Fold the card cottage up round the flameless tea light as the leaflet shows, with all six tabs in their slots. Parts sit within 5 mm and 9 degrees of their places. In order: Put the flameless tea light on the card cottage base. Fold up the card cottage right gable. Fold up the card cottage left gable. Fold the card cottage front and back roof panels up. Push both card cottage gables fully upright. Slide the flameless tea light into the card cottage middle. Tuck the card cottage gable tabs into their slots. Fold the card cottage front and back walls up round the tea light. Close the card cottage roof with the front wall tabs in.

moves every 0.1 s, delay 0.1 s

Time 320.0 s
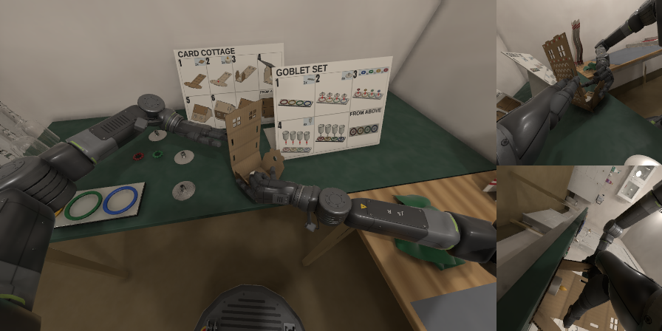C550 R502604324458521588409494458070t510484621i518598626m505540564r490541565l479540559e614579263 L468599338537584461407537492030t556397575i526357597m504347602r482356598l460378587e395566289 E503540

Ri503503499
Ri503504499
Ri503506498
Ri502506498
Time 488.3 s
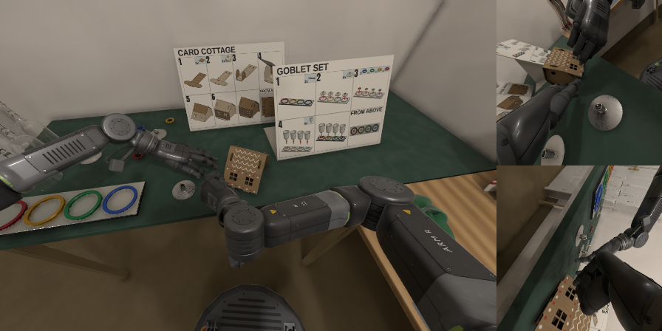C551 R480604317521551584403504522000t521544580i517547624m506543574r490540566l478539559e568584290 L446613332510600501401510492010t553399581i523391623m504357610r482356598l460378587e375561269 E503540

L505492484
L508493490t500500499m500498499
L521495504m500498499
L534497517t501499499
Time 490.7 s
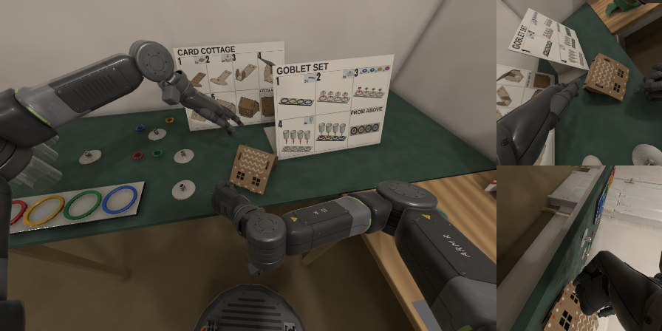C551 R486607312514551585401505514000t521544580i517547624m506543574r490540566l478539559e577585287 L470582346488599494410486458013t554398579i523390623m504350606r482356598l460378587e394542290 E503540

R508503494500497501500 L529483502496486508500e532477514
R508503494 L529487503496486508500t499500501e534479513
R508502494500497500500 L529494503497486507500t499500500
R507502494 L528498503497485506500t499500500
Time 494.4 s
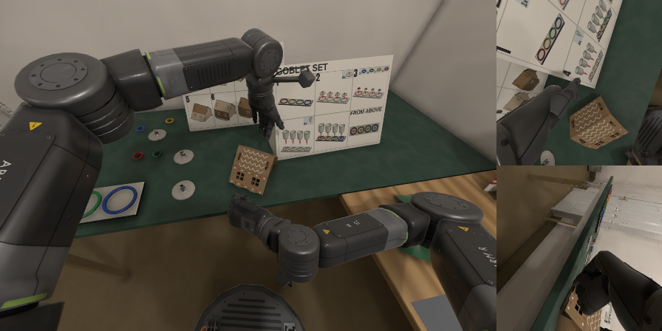C550 R495611306504552585400504502000t521544580i517547624m506543574r490540566l478539559e592584280 L506585343479588458463453420000t555398578i521399626m504372622r486375614l460378587e439531303 E503540

Lt499501503m500505502r501508504
Lt498501503m500504501r501508503
L499502499m500503501r500508503
L499507498m500503501r500507503
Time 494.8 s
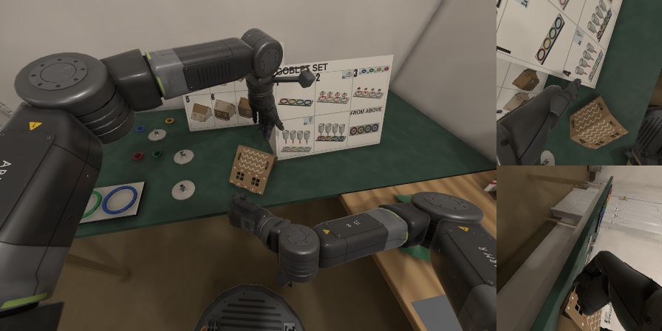C550 R495611306504552585400504502000t521544580i517547624m506543574r490540566l478539559e592584280 L506585343479588458463453420000t554399581i521399626m504379625r487385619l460378587e439531303 E503540

L499515497m500503501r500505502
L499520496
L498523495m500502500
L498524495500500500500
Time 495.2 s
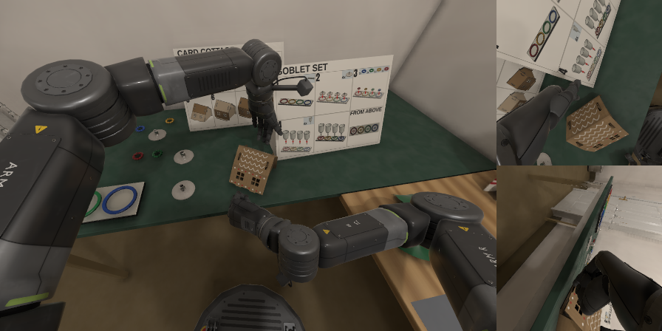C550 R495611306504552585400504502000t521544580i517547624m506543574r490540566l478539559e592584280 L506591342479588458463453420000t553400582i521399626m504383626r487393622l460378587e437535303 E503540

L499525495m500502500e499510502
L500524497m500502500
L501519497m500502500
L500514498m500502500
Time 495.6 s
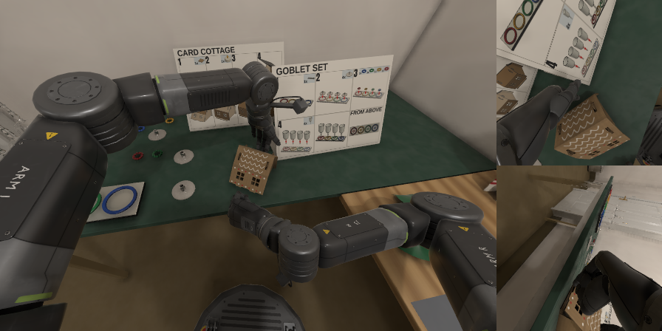C550 R495611306504552585400504502000t521544580i517547624m506543574r490540566l478539559e592584280 L506601341479588457463453420000t553400582i521399626m504385626r487393622l460378587e437539304 E503540

L500507498m500502500
L499503499m500502500
Lm500502500
Lm500502500
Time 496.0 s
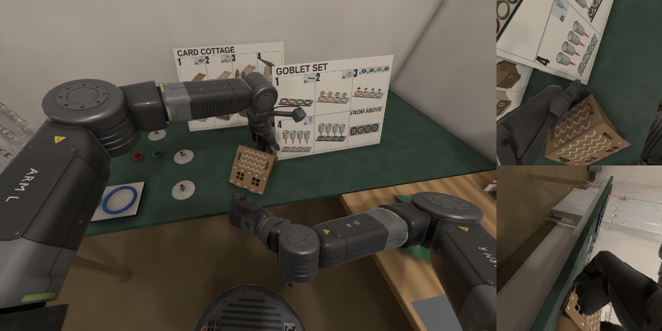C551 R495611306504552585400504502000t521544580i517547624m506543574r490540566l478539559e592584280 L506604340479588457463453420000t553400582i521399626m504388626r487393622l460378587e437540304 E503540

Lm500502500
Lm500503500r500502500
Lm500505500
Lr500502500
Lm500504500r500502500
Lm500504500r500502500
Lr500502500
Lm500503500r500502500
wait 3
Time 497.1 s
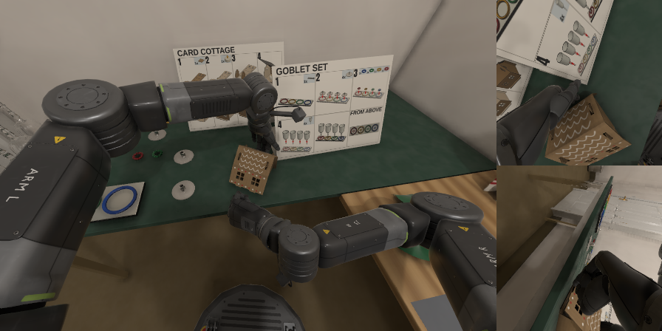C550 R495611306504552585400504502000t521544580i517547624m506543574r490540566l478539559e592584280 L506604341479588458463453420000t553400582i521398626m504399626r488398622l460378587e437540304 E503540

L500500497500499500500
L500502495500497500500
L499503494500495500500
L499503493500494500500
L498502494500494500500
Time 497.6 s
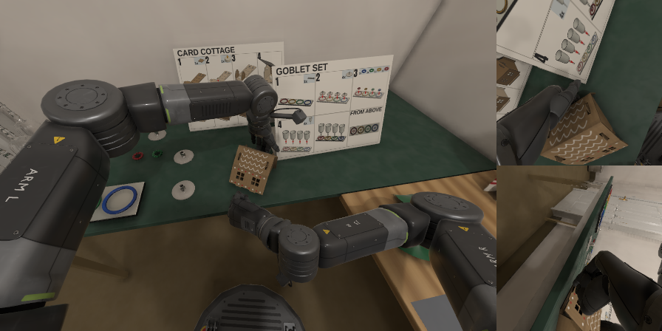C550 R495611306504552585400504502000t521544580i517547624m506543574r490540566l478539559e592584280 L506605339481588457467453419000t553400582i521398626m504399626r488398622l461378587e436540304 E503540

L498500494500494500500
L497499494500493500500
L497499493500493500500
L497500493500494500500
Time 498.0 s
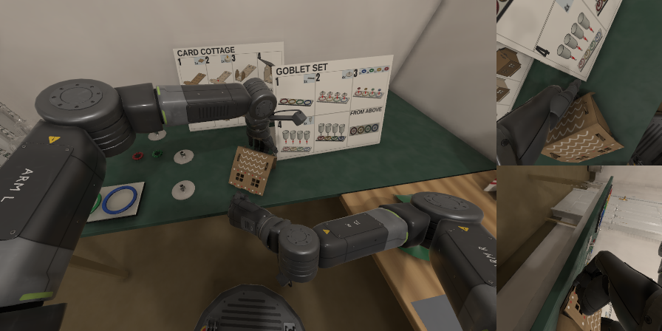C550 R495611306504552585400504502000t521544580i517547624m506543574r490540566l478539559e592584280 L505606337485588455474453416000t553400582i521398625m504399626r488398622l461378587e435540304 E503540

L497500494500494500500
L497499494500494500500
L496498495500493500500
L496498495500494500500e497495499
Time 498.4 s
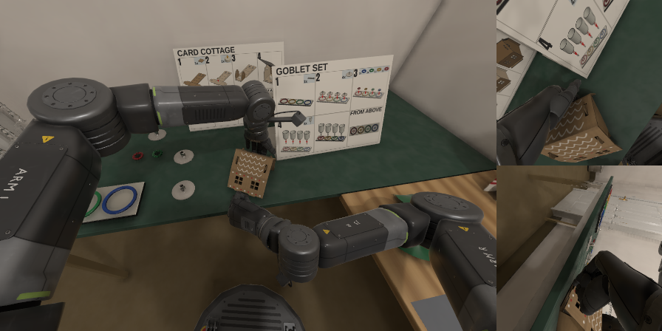C550 R495611306504552585400504502000t521544580i517547624m506543574r490540566l478539559e592584280 L504606335489588454481453414000t553400582i521398625m504399626r488398622l461378587e433539304 E503540

L497499495500495500500
L498499496500496500500
L499499497500497500500
hold
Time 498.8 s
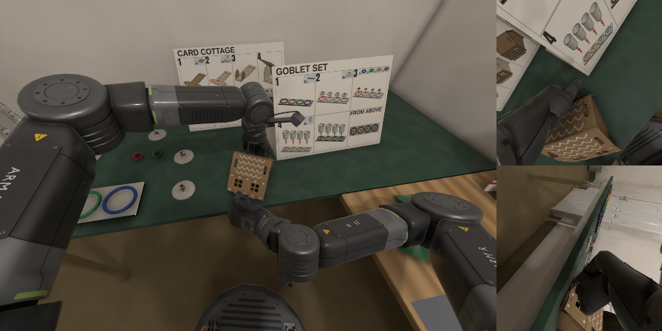C550 R495611306504552585400504502000t521544580i517547624m506543574r490540566l478539559e592584280 L503606333492588453487453413000t553400582i521398625m504399626r488398622l461378587e431537303 E503540

hold
R498497500
R496495502500501500500e494496506
R494493504e491495508
R493493505501502500500e491496507
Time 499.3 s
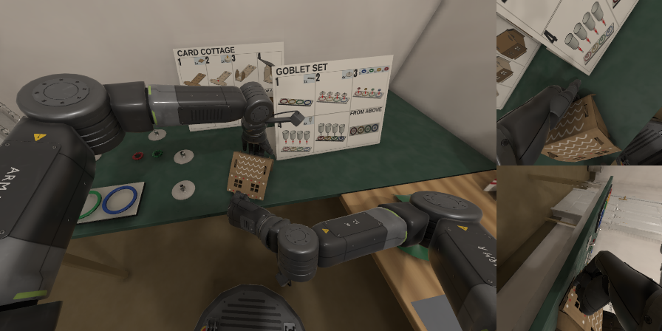C550 R494611307504552585400504502000t521544580i517547624m506543574r490540566l478539559e592584281 L503606333492588453487453413000t553400582i521398625m504399626r488398622l461378587e431537303 E503540

R494495506501502500500e492499505
R495497507501502500500
R497499507501502500500
R498498507501502500500
